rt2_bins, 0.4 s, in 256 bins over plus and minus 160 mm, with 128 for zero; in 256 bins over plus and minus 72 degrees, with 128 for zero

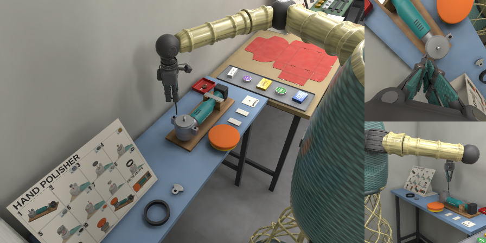R 731 -124 213, 0 0 -100, -53 85 0, 4. Base. Camera 162 527 929, 44 -55 -71, -80 -59 -4

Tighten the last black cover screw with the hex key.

0 133 133 122 127 128 139 255 128 128 128
